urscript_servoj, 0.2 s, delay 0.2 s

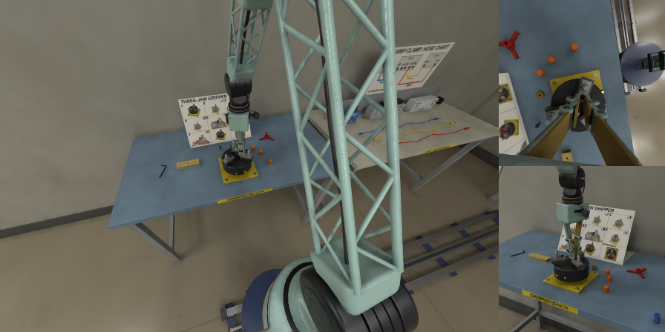R joints -6 32 117 -1 31 -65, 692 61 149, 0 -1 -100, -95 32 0, 11. Torso joints 167. Camera 56 190 745, 65 -17 -74, -26 -97 0
servoj([-0.0970, 0.5667, 2.0414, -0.0186, 0.5345, -1.1339])
rq_move(239)
set_torso([0.167])

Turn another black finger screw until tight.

servoj([-0.0862, 0.5705, 2.0335, -0.0008, 0.5362, -0.5122])
rq_move(254)
